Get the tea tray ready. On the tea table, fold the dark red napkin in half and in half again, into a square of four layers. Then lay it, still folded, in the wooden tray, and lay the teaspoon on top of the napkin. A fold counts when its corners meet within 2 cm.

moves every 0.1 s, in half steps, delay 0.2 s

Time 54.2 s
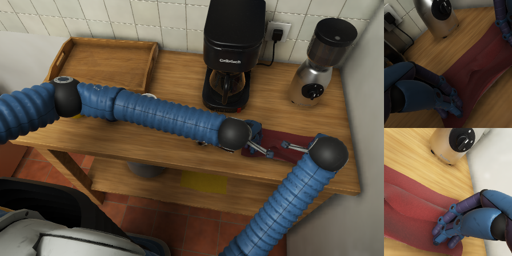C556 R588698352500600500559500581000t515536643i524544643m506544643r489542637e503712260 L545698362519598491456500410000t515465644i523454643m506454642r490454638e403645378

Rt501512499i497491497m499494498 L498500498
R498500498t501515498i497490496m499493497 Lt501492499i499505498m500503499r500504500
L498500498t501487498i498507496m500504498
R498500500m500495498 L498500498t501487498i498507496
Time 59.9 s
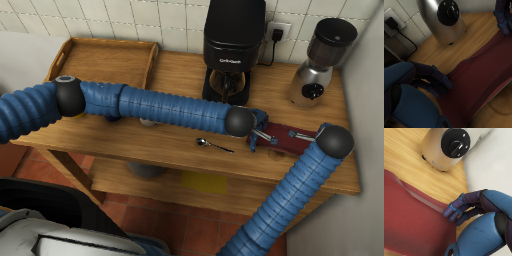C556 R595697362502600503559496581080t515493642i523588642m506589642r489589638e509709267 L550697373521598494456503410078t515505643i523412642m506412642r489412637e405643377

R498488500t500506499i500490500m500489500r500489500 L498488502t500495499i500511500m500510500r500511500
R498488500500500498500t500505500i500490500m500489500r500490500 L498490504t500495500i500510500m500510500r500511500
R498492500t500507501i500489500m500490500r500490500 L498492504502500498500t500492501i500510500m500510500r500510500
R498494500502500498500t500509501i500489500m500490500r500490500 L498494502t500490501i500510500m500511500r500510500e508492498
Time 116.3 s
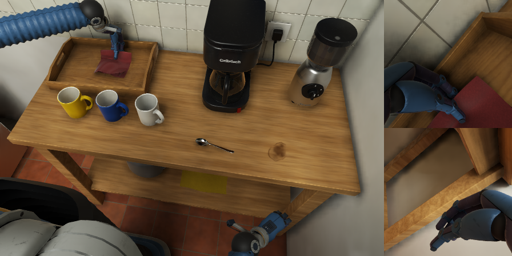C556 R570763316540591514571460558015t515527644i523556642m506556642r489557638e479697186 L413697480494597478476477406005t515473644i524453643m506454642r489455638e308623401

hold
hold
L498500498
hold
L498496498
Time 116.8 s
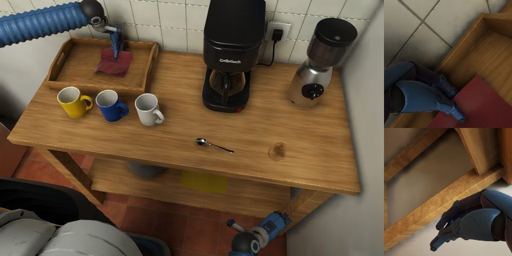C556 R570763316540591514571460558015t515527644i523556642m506556642r489557638e479697186 L413697480494597478476477406004t515473644i524453643m506454642r489455638e309623401

hold
hold
hold
L498496498
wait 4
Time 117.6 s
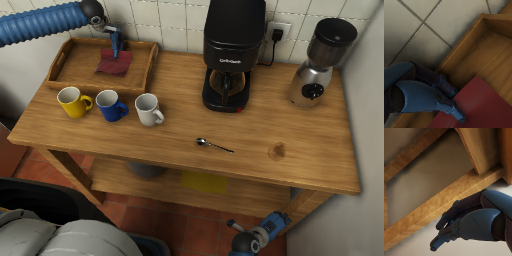C556 R570763316540591514571460558015t515527644i523556642m506556642r489557638e479697186 L413696480494597478476477406004t515473644i524453643m506454642r489455638e308623401

Lt501487500i497506497m500501499r500500499
Lt500496500i498496498m500493499r500492499
Lt500504500i499488499m500486500r500487499
Lt500507500i500487499m500486500
Lt500508500i500489500r500490500
Lt500504500i500496500
hold
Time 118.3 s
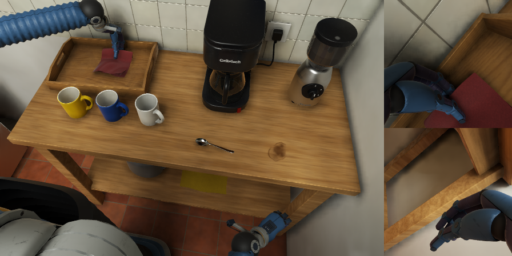C556 R570763316540591514571460558015t515527644i523556642m506556642r489557638e479697186 L413696480494597478476477406018t515475644i523442642m506441642r489443637e308623401

Lm499498501
L498500502502500500500
L498502504504500498500m499497501
L498502506506500498500
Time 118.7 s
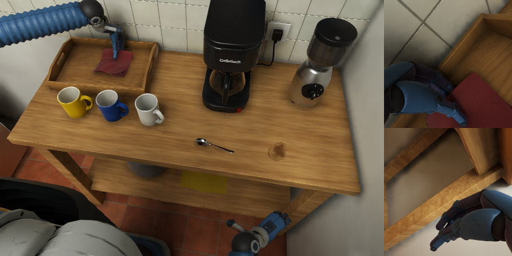C556 R570763316540591514571460558015t515527644i523556642m506556642r489557638e479697186 L413696480494597478476478406025t514479644i523438642m506440642r489437637e308623401

L498498508506500498500
L500492510510498496500
L500484512516498496500
L502472510522500494500m501497500
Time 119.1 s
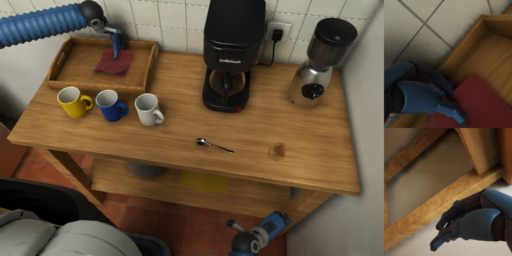C556 R570763316540591514571460558015t515527644i523556642m506556642r489557638e479697186 L414696482496598483475482405025t514479644i523438642m505439642r489437637e307624401

L502458508526500494500
L502442494522500494500m501500500
L504428474514500496500m500502500e472476498
L507430446e472472498
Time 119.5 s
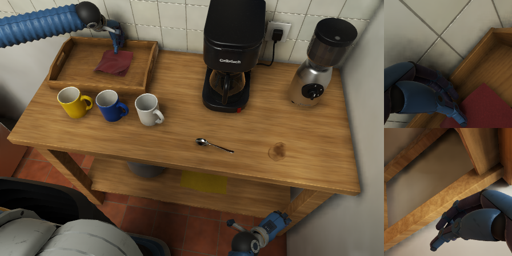C556 R570763316540591514571460558015t515527644i523556642m506556642r489557638e479697186 L415690485499600499476499403026t514479644i523438642m506436642r489437637e303623400

L511442420e472478496
L511454406496500500500e474486494
L513458398e480488496
L513460400496500502500
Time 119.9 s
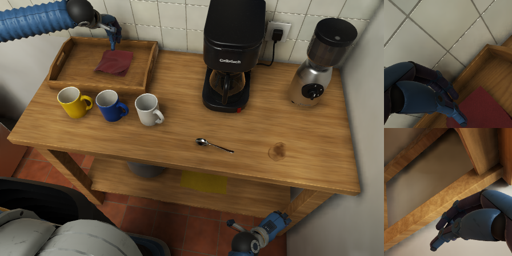C556 R570763316540591514571460558015t515527644i523556642m506556642r489557638e479696186 L416678473501600503476504403025t514479644i523438642m506438642r489437637e297618399

L513462402496502502500
L511468422
L505476446
L502486470
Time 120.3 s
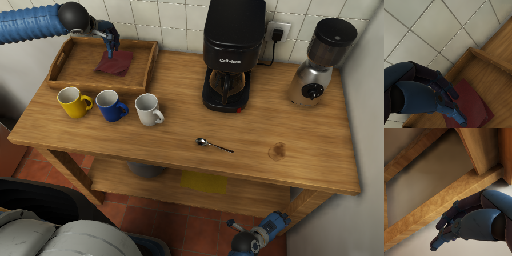C556 R570763316540591514571460558015t515527644i523556642m506556642r489557638e480697186 L419670453500600502475502403025t514479644i523438642m506438642r489437637e293617398

hold
L500498496498500500500
hold
L498496498
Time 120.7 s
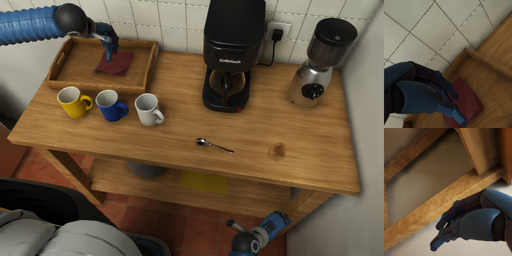C556 R570763316540591514571460558015t515527644i523556642m506556642r489557638e480697186 L419668448500600501475501403025t514479644i523438642m506438642r489437637e292616397

L492496500502500500500
L478496506506504500500e478494492
L456500512512508500500e454494482
L426500519522514498500e422496463
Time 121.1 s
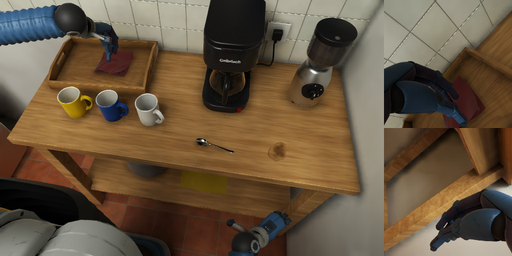C556 R570763316540591514571460558015t515527644i523556642m506556642r489557638e480697186 L419668448500600501475501403025t514479644i523438642m506438642r489437637e291616397

L402504525528518496500e399504445
L390502531532520496500e391500435
L394506529532520498500e397502431
L402512525532522498500e407506429
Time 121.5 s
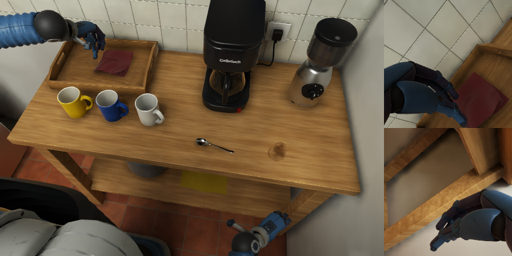C556 R570763316540591514571460558015t515527644i523556642m506556642r489557638e480697186 L403669454502598517465517408025t514479644i523438642m506438642r489437637e277615390

L414518523532522496500e415508429
L426528519530522494500e429520431
L436534515530522494500e439528433
L444540511532524496500
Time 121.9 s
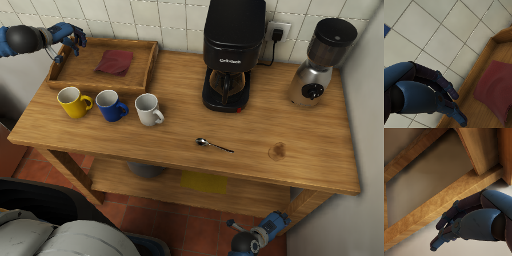C556 R570762316540591514571460558015t515527644i523556642m506556642r489557638e479697186 L384672461509592539452538421025t514479644i523438642m506438642r489437637e257616376

L452544508530524496500
L460544506528522494500
L466540506524520494500
L478530502518514496500
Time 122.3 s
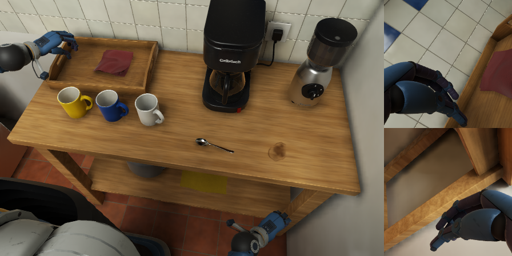C556 R570762316540591514571460558015t515527644i523556642m506556642r489557638e480697187 L373680465519581555441554440025t514479644i523438642m506438642r489437637e246622363

L488518500512508498500
L496506500
hold
L502494500500500500500
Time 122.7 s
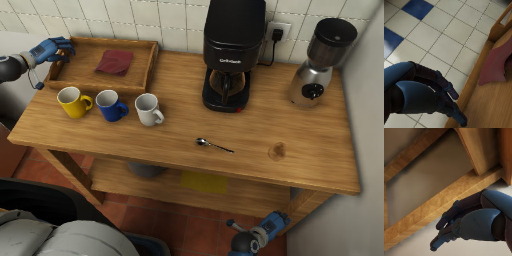C556 R570762316540591514571460558015t515527644i523556642m506556642r489557638e480697187 L369686466526574562438562452025t514479644i523438642m506438642r489437637e242632355

L502496498
hold
L510488498496498500500
L522480502490496500500
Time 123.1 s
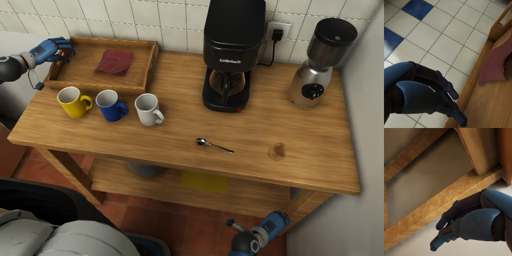C556 R570762316540591514571460558015t515527644i523556642m506556642r489557638e480697187 L369686466526574562438562452025t514479644i523438642m506438642r489437637e242633354

L544468506480494502500
L566460511472492504500e541458568
L588462515468492504500e559474577
L600478517468490502500e575482583
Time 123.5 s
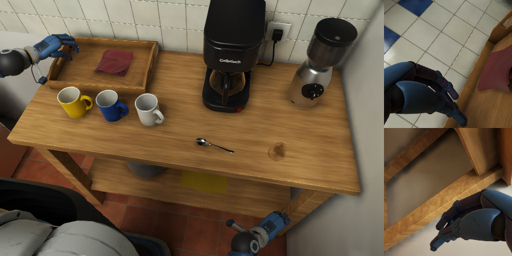C556 R570762316540591514571460558015t515527644i523556642m506556642r489557638e479697187 L375682467524580555439557444025t514479644i523438642m506438642r489437637e245627360

L606492521474490500500e587486585
L608506523480492500500e593504575
L606518523482494500500e597516567
L604524523484494500500e599520559
